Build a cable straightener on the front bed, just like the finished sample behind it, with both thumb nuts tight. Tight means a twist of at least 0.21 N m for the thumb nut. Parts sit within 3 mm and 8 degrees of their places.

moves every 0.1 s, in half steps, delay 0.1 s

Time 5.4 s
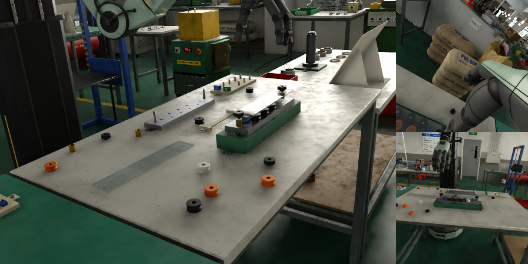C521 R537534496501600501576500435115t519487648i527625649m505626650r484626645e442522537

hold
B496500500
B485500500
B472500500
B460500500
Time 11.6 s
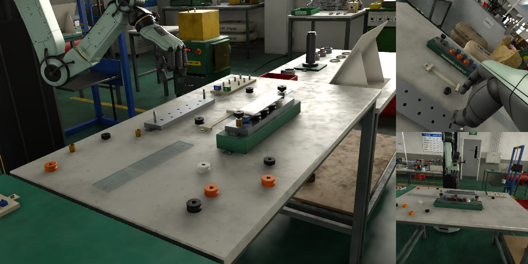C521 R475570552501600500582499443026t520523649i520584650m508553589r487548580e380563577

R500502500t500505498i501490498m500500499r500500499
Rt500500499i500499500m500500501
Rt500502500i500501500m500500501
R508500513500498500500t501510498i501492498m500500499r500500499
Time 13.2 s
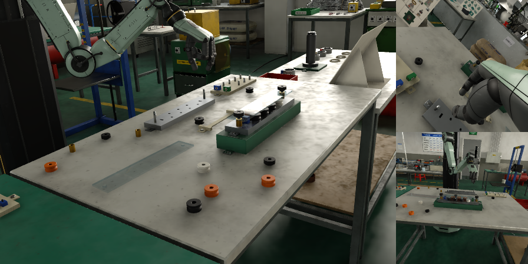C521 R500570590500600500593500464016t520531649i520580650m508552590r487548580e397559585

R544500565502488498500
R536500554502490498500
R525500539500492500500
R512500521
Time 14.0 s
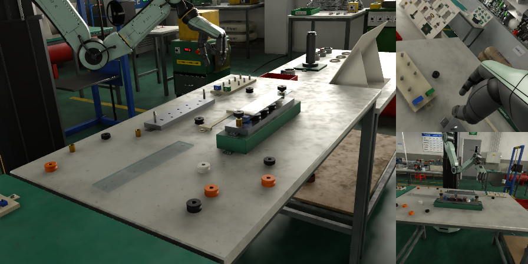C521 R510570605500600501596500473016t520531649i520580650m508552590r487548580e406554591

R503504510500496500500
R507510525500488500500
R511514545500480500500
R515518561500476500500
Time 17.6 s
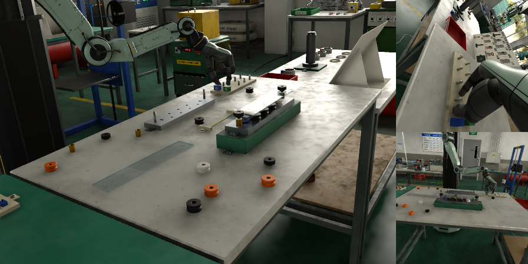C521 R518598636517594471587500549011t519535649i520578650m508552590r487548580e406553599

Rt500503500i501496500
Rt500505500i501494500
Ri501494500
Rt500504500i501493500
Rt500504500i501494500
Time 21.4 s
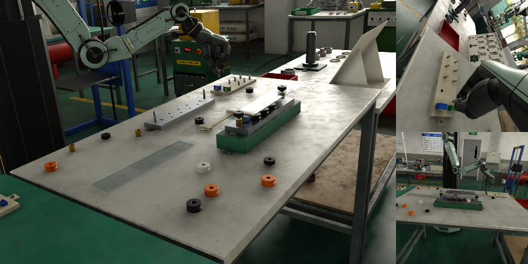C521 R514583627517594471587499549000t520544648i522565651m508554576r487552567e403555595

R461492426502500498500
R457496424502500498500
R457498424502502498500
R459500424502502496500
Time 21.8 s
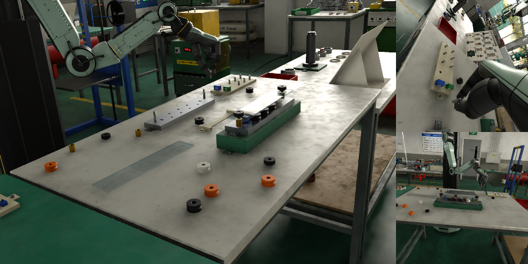C521 R505581611519594473587497549000t520544648i522565651m508554576r487552567e393560588

R461502422502500496500
R459502420502500498500
R457500420502500498500
R457500424502500498500
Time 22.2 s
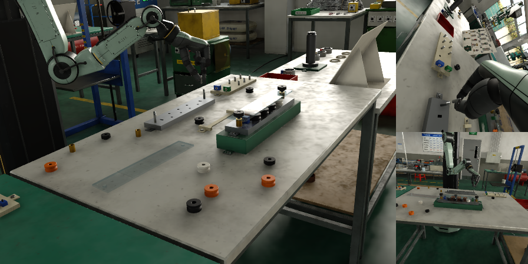C521 R496581593522594475587493549000t520544648i522565651m508554576r487552567e381563582

R459504424502502498500
R461506426500502498500
R462510428
R462514428
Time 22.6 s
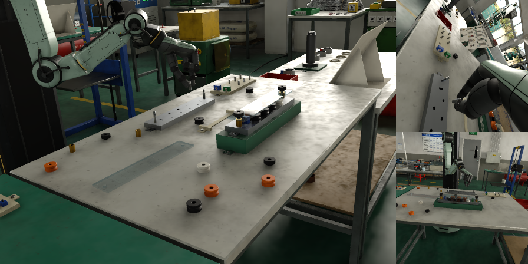C521 R487581577525594476587490549000t520544648i522565651m508554576r487552567e370564579

R462516428
R462518432500500500500
R463520438
R468522445
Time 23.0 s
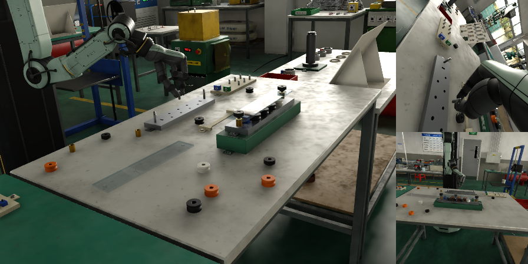C521 R478585561525594477587489549000t520544648i522565651m508554576r487552567e363565580

R477526460
R489528477
R494524487
R495518491
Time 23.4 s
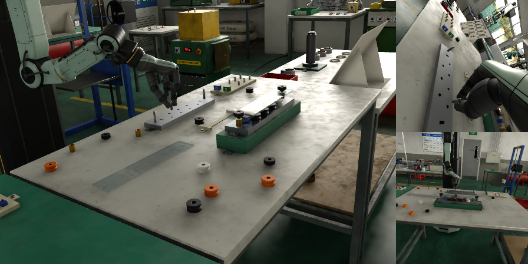C521 R473590552525594477587489549000t519544648i522565651m508554576r487552567e360565581

hold
hold
R500500500
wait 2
R500502500
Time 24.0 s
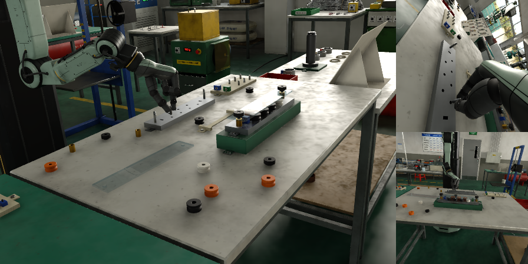C521 R472592550525594476587490549000t519544648i522565651m508554576r487552567e360565581

R498506500
R498508500
R500506500
R502504500
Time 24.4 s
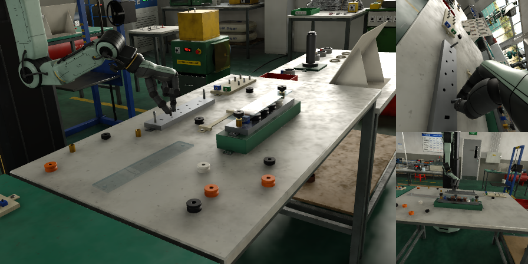C521 R472594550525594476587490549000t519544648i522565651m508554576r487552567e359565582

R502504498
hold
R502502500
R502502500t503515495i503483494
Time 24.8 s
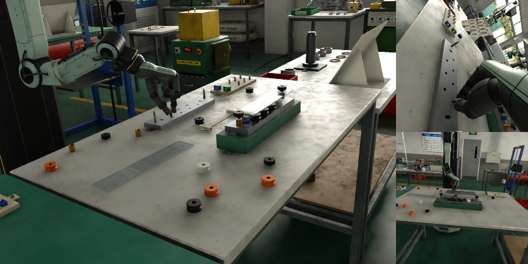C521 R472594550525594476587490549000t519544648i522565651m508554576r487552567e359565581

R500502500
R498504500
hold
R500502500
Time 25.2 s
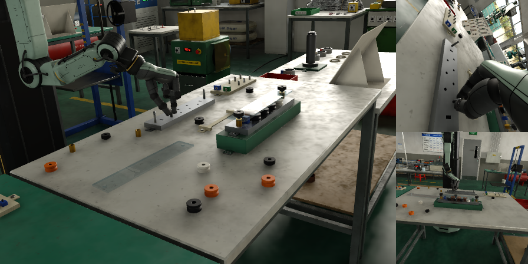C521 R472595550525594476587490549000t520545648i522565651m508554576r487552567e359565581

hold
hold
R498502500
R498506500
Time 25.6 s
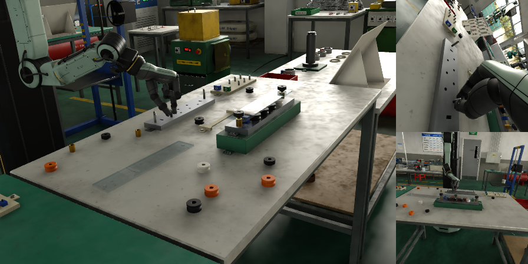C521 R472595550525594476587490549000t520545648i522565651m508554576r487552567e359565582

R500506500
R500506500
R500506498
R498506500
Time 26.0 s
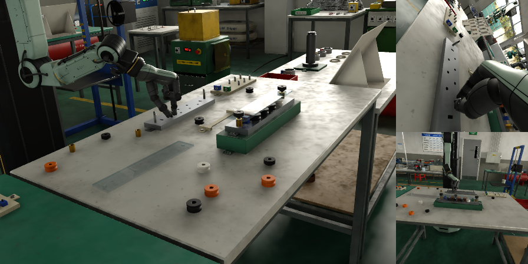C521 R472597550525594476587490549000t520545648i522565651m508554576r487552567e359565582

hold
hold
hold
R500502498t502507498i501491497
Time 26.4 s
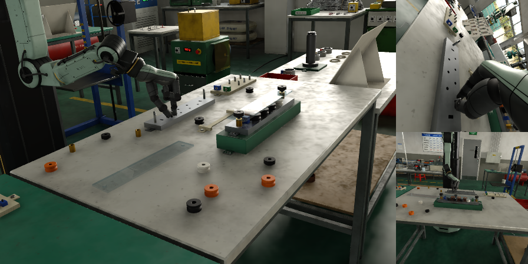C521 R472597550525594476587489549000t519545648i522565651m508554576r487552567e359565582

Rt499500500i500499500
R500502500t500499500i500501500
hold
Rt500498500i500500499
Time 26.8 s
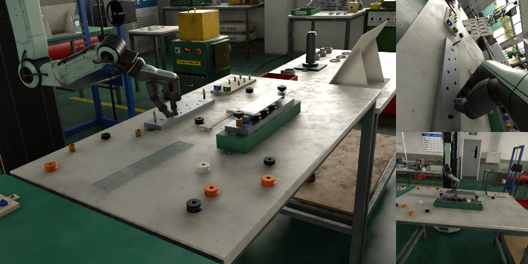C521 R472597550525594476587490549000t519544648i522567651m508554576r487552567e359565582

Ri500503500
R498500498t501495500i499510500m500500501r500500501
Rt501490500i499515497m500499506r500498505
Rt501486500i498516496m500500507r500496508
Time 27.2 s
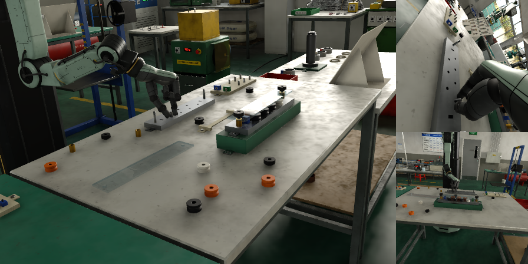C521 R472597550525594476587490549002t519541648i521570652m508554577r487552568e359565582

Rt501487501i499507499m500499505r500497508
Rt501490501i499500501m500498505r500499507
R500494502t502493501m500498505r500500505
R500486502
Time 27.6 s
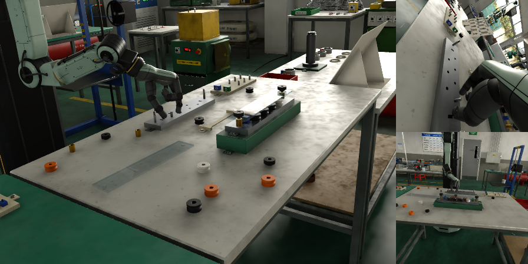C521 R472596550524594476587490549018t519529648i520580650m508551584r487549577e359565582

R505474506t500501500i500498500m500500503
R508468515t499506500m499501502
R516466534t499508500
R528468549500500498500t500507500m500501501
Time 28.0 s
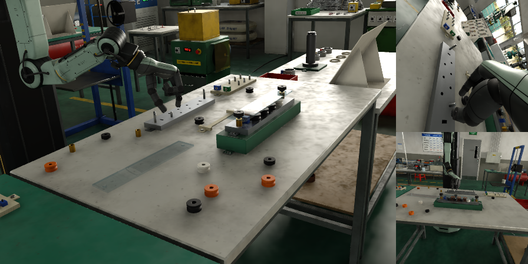C521 R473591553524594476587490549016t520529649i520578650m508551588r487549579e360565581

R533474561t500504500m500501501
R536480566
R538490572
R543498576
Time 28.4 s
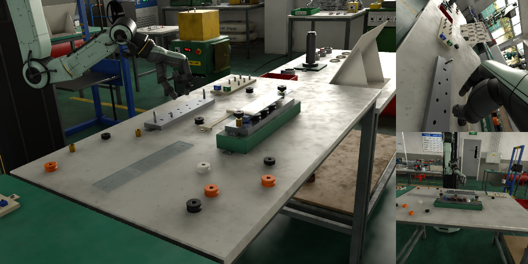C521 R481585567525594476587490548012t520534649i520578650m508552589r487549579e363565580

R543500578
R541500578
R543498578
R543496580
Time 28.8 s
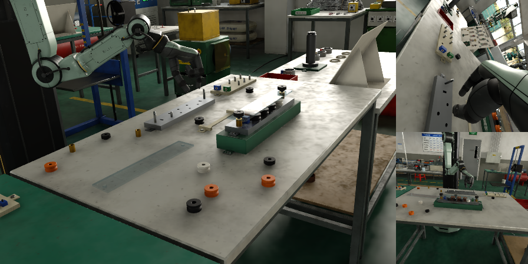C521 R490585584525594476587490548012t520534649i520578650m508552589r487549579e370564580

R543498580
R543498578
R543498578
R543498580
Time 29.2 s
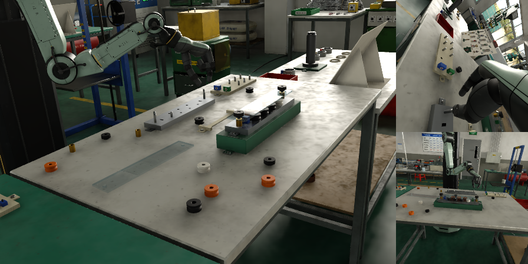C521 R500585602525594476587490548012t520534649i520578650m508552589r487549579e381563583

R545498579
R545500577
R545500579
R543498578
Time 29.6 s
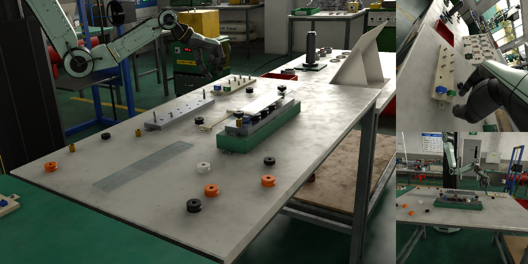C521 R511585620525594476587490548012t520534649i520578650m508552589r487549579e392560589

R538502568
R533512559
R528520549
R523522542
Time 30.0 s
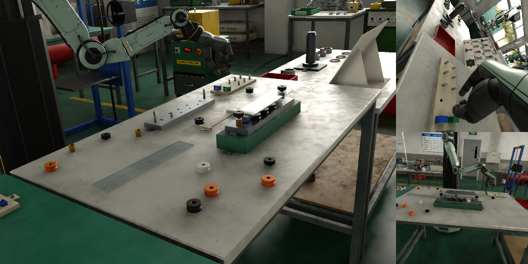C521 R519586635525594476587490548012t520534649i520578650m508552589r487549579e402555597

R520524538
R520522538
R518516530
R510512519
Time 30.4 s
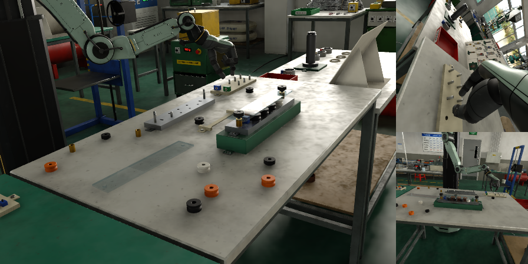C521 R524591644525594476587489549012t520534649i520578650m508552589r487549579e407552601

R505506507
hold
hold
hold
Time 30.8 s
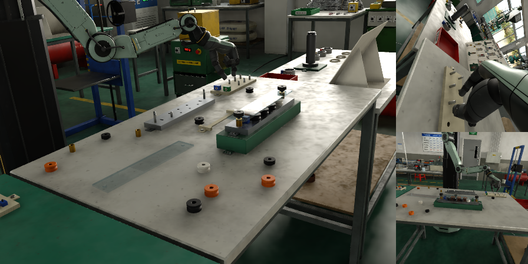C521 R525593645525594476587489549012t520534649i520578650m508552589r487549579e409550603

R500500500
R500506500
R500514500
R500522498
R500524498
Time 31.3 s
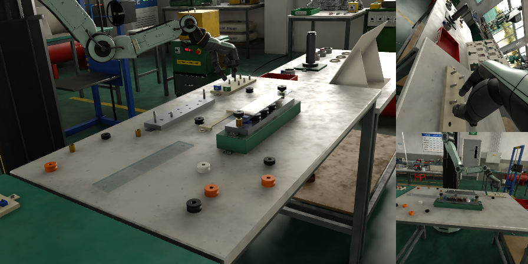C521 R525594645525594476587489549012t520534649i520578650m508552589r487549579e409551603

R498518498
R498506500
hold
R500502500
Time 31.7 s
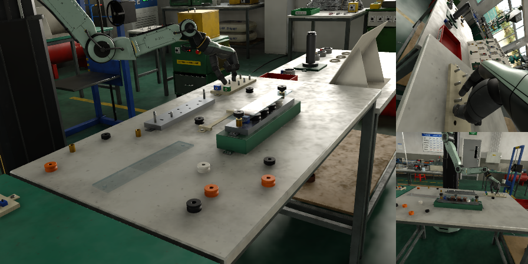C521 R525598645525594476587489549011t519535649i520578650m508552589r487549579e408551602

hold
Rt501502500i500497500
Rt501504500i501496500
Ri501496500
Rt501504500i501496500
Rt500504500i500496500
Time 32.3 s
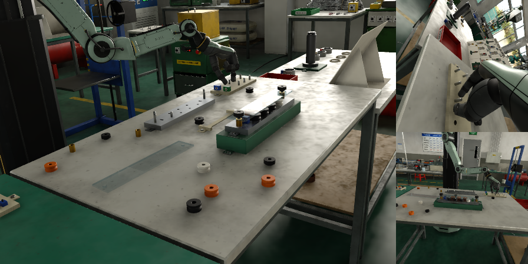C521 R525598645525594476587489549006t519538649i521574650m508552589r487549579e408551602

Rt501504500i500496500
Rt500504500i500496500
Rt500504500i500496500
Rt500504500i500496500
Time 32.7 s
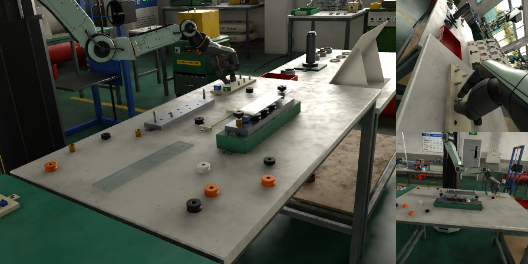C521 R525598645525594476587489549000t519542649i522569650m508552589r487549579e408551602

Rt501504500i501495500
Rt501503499i501497499
Rt502508497i502491496m500500497r500500498
Rt502513496i502488495m500500496r500500496
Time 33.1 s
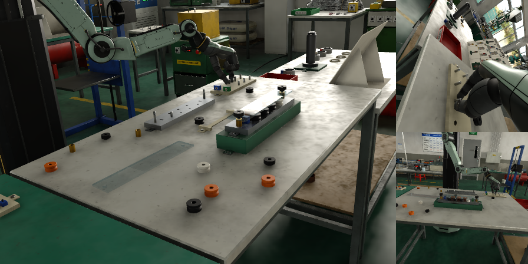C521 R525598645525594476587489549000t519544649i522567651m508552589r487549579e408551602

Rt501507498i501493498
Rt501505498i500495498m500500496r500500496
R500498500m500500496r500500497
R500494500m500500496r500500497
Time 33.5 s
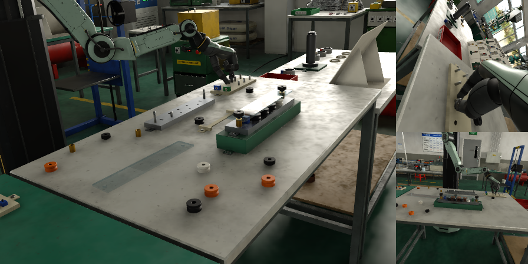C521 R525598645525594476587489549000t519544648i522567650m508553584r487549574e408551602

R500490500m500500496r500501497
R500488500
R500484500m500500496r500501497
R502480500
